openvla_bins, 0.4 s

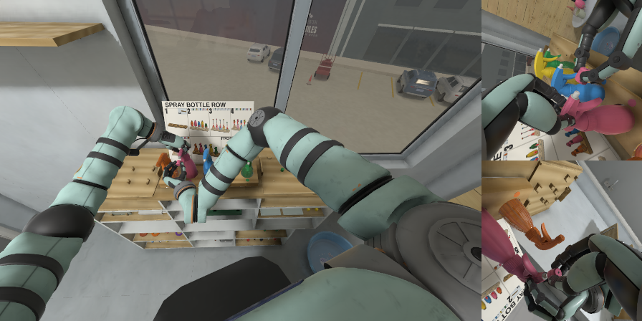R -222 15 572, -2 -75 66, -100 7 4, 8, tips 12 28 104, 20 49 105, 5 49 105. L -226 -34 619, -2 37 93, -100 -2 -1, 7, tips 12 -28 104, 17 -46 105, 1 -47 105. Base. Head -21 46. Camera 632, 2 -67 -74

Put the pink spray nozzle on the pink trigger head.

126 126 131 126 124 123 0 128 128 128 128 128 128 128 128 128 128 128 128 128 128 128 0 128 128 128 128 128 128 128 128 128 128 128 128 128 128
